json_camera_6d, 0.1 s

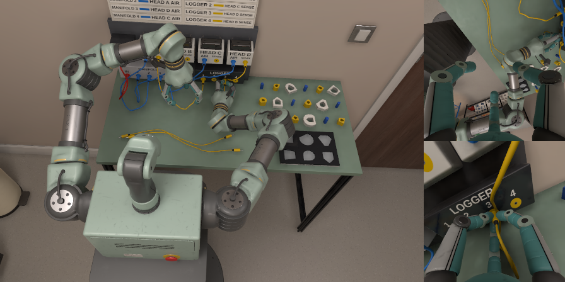R 55 -253 1469, 11 -76 63, 52 59 62, 5, tips 0 -10 145, 11 6 146, -8 5 145. L -89 -152 1115, 13 53 84, 3 -85 53, 74, tips 0 45 146, 39 -23 147, -39 -23 146. Base. Camera 2035, 5 -53 -85
{"right": {"position": [0.055, -0.253, 1.469], "rotation": [0.844, -0.263, -0.468, 0.524, 0.588, 0.616], "gripper": 0.005, "thumb": [0.000, -0.010, 0.145], "index": [0.011, 0.006, 0.146], "middle": [-0.008, 0.005, 0.145]}, "left": {"position": [-0.089, -0.152, 1.115], "rotation": [-0.991, 0.044, 0.124, 0.029, -0.846, 0.533], "gripper": 0.074, "thumb": [0.000, 0.045, 0.146], "index": [0.039, -0.023, 0.147], "middle": [-0.039, -0.023, 0.146]}, "base": [0.000, 0.000, 0.000]}

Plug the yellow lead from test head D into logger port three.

{"right": {"position": [0.055, -0.253, 1.470], "rotation": [0.845, -0.263, -0.466, 0.523, 0.590, 0.615], "gripper": 0.007, "thumb": [0.000, 0.003, 0.137], "index": [-0.009, -0.005, 0.132], "middle": [0.011, -0.006, 0.131]}, "left": {"position": [-0.089, -0.151, 1.114], "rotation": [-0.991, 0.044, 0.124, 0.029, -0.846, 0.532], "gripper": 0.075, "thumb": [0.000, 0.045, 0.146], "index": [0.039, -0.022, 0.147], "middle": [-0.040, -0.023, 0.147]}, "base": [0.000, 0.000, 0.000]}
